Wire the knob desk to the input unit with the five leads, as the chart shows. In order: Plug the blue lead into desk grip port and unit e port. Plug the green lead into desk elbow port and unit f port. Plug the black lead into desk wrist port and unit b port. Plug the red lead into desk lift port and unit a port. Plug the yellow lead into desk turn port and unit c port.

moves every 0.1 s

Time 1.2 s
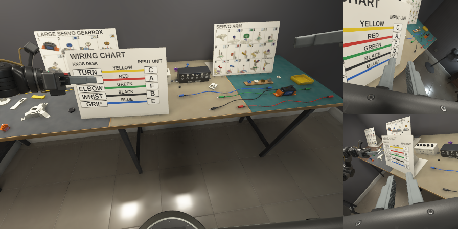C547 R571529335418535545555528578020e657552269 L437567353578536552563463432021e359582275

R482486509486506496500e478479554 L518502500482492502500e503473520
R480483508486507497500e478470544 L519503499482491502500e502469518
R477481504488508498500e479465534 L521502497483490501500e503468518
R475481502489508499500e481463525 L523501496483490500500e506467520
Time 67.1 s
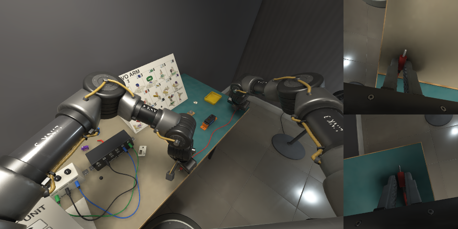C548 R606654408540582541571500430016e596564330 L515656313510599510429500570012e457560323

hold
hold
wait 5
R501501499
hold
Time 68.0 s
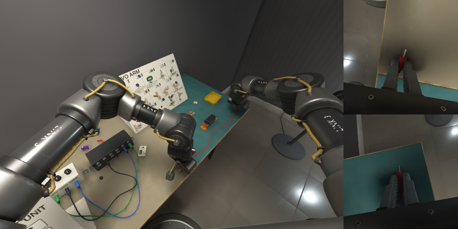C548 R606654408540582541572501430011e597564330 L515656313510599510429500570011e457560323

hold
R499490498 L501489501501500500500
R497478496500499500500 L501477503502501499500
R494461495502497502500 L500462506504503498500
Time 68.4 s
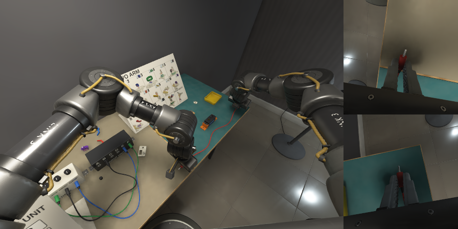C548 R606651407540582542572501431011e599561329 L515651313511599511429500571011e456557323

R492453491503495504500 L497454508508506496500
R490453491504493506500 L493453510512508495500
R489461490505491507500 L488460510514510495500e480466501
R488468490505490507500 L484468511515511495500e479471500
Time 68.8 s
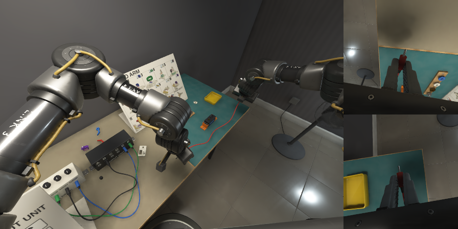C547 R602631403528581551579511439011e613547324 L512632318520594526438491578011e450543325

R486472490505490506500 L482472512515512496500
R483473490505490505500 L478473513515512498500
R480473488505489505500e522484482 L475473513515512500500
R477470486504489504500 L471470513515513503500
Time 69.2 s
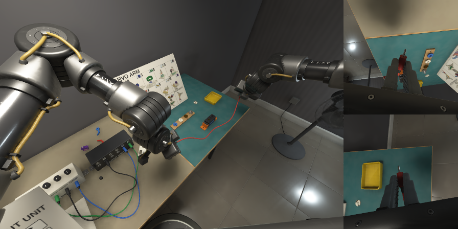C548 R595620398514579560586520453011e623541316 L503621323528587541452475584011e440533324

R474466485503490503500 L467466515514513505500
R471463484502491501500 L464462516512512508500
R468460484501491500500 L461460517509511510500
R466460484499491499500 L460460517507511512500
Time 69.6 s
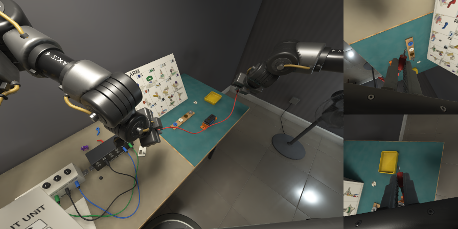C548 R583605392505577563591523465011e627533312 L488605330526583550471457586011e424521320

R466461484498492498500 L460461517506511513500
R466462485497493498500e483469503 L459462518505510514500e458470476
R466462486498493498500 L459462518503509514500e460470472
R465463488498493498500 L457463519503509514500e463467467
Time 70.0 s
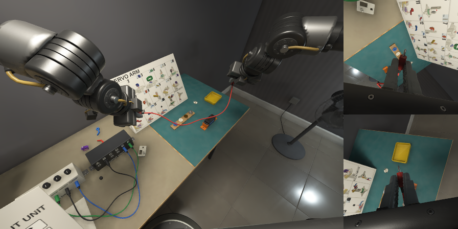C548 R569589385501579561595519474011e621521312 L471589337517584552493449586011e406509310

R467467489498493498500 L457466519503510514500e467473468
R470471491498493498500 L459471519504509513500
R474476493499493499500 L463476518503508512500
R479482496500494500500 L470482516503507510500
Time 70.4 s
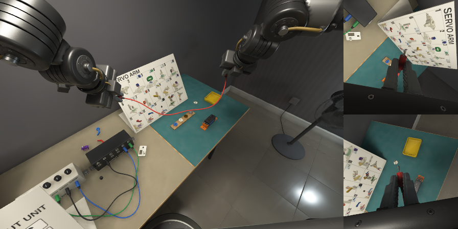C548 R558578382497580560597517483011e614513313 L455578344509584554513445583011e394502299

R484488498500496500500 L476487513502505508500
R489491499500497500500 L483492510502504505500
R492494499501498500500 L487494507502503504500
R496497499 L492497504
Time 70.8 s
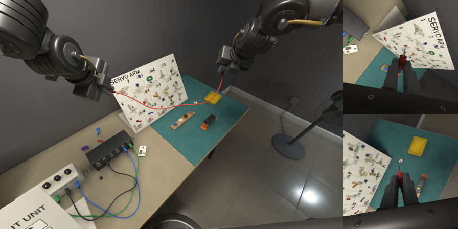C548 R553575381494580560598517487011e612510314 L448575348506583555522445580011e388502295

hold
R500499500
hold
hold
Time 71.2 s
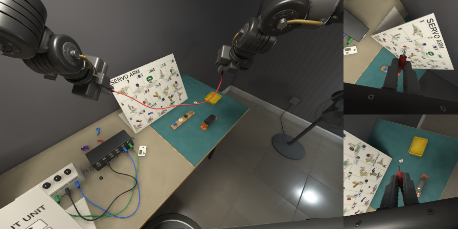C548 R553575381494579560598517487011e611510314 L448575348506583556522445580011e387502295

R500500500
B499500501
B494500509
B485500525
R499499498500499500500 L498498497 B475499542
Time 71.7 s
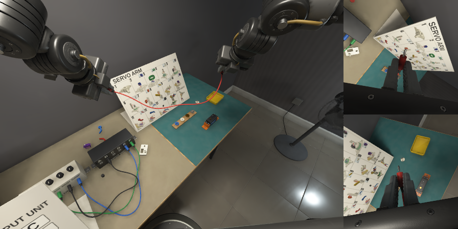C548 R553575381494580560598517487011e611510312 L448576348506583555522445581011e387502294

R496497496 B466498557
B460498565
R497497497 L498499496 B458497568
B459497566
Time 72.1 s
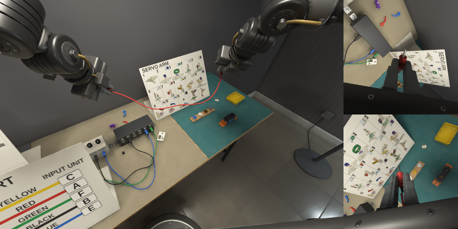C547 R553575381494580560598517488011e612510314 L448575348506583556522445580011e388502295

B465498556
B472499542
R503502502 L503501503 B482499527
B492500512
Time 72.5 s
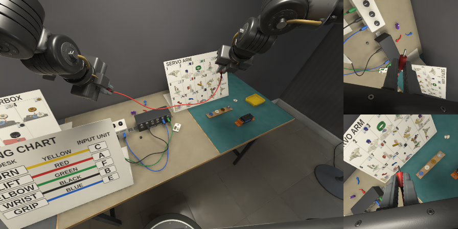C547 R553574382494579561598517488011e612510315 L448575348506583556522444580011e387502296

R503502502 L502501504
hold
hold
hold
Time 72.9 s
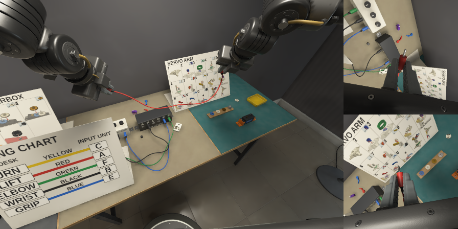C548 R553575381494580560598517488011e612510313 L448575348506583555522445580011e387502294

hold
hold
hold
R499500501 L499499502
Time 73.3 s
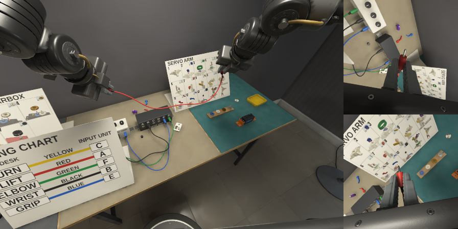C548 R553575381494580560598517488011e612510313 L448575348506583556522445580011e387502295

R491499498500498500500 L491494503500503503500e496494492
R482497495500496499500 L480490508500506507500e493490486
R474500495500494499500 L467494520501508510500e488497488
R471504497500494499500 L459502532503509512500
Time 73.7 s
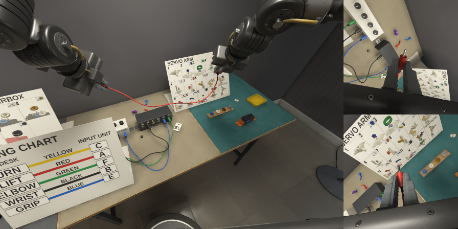C547 R547574380491580560598516493011e608509315 L441572352503583556532447578011e384500291

R473511501499494500500 L458512541504509513500
R475514503499494501500 L460519544504508512500
R477517502499494501500 L463525544504508511500
R476519499500494501500 L466529540503508511500
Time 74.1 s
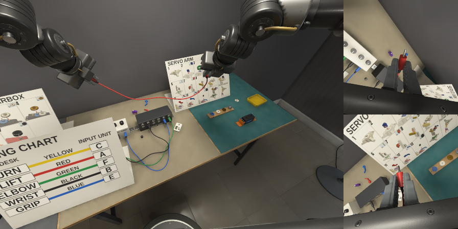C548 R538579380487580558599516500011e603512319 L426578367497581559548450572011e379509293

R469523496500493501500 L467535534501509511500
R462527495500493501500 L469539528498511510500
R456529492500492500500e470514516 L476541514494512508500
R451530488500491500500e465512515 L484539499490512506500
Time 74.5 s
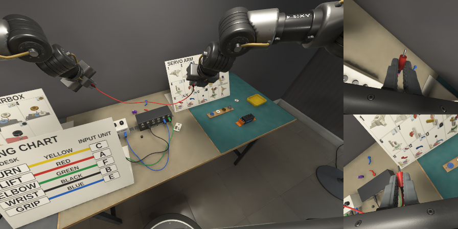C548 R524589379481580556598517509011e593518326 L413592380494581558564459565011e377520297

R450529484500491499500 L493534482487512504500
R450527481500491499500 L500529471484512502500
R451526480500492499500 L506526462483512500500
R452526481500492499500 L508524459482512498500
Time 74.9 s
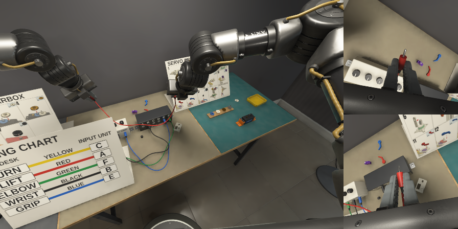C548 R504600372475581554596516521011e577524331 L411606372498591543577474559011e375524298

R452527481500492499500 L510524456482512497500
R453527481500493499500 L511524454482511496500e497505499
R454530480500493499500 L513526451482511496500e498505500
R457533481501493499500 L514527452483510495500
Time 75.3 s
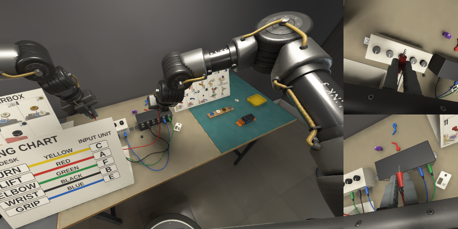C548 R482613363471581550594514532011e559532333 L416617352508598516586485550011e374526297

R461539482501493499500e461528500 L513533455484509495500
R466544485501495499500e465532498 L511539461486508495500
R475547489500496500500e472534499 L508544472490506496500
R484548493500497500500 L506545482494504497500
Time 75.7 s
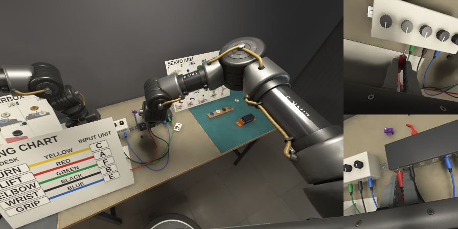C548 R469628357468581549591512539011e545545333 L420630337515599497590488543011e373535299

R493540497 L503538491497502498500
R499531498 L502530496
R501523499 L501523498
R501517499 L501517499
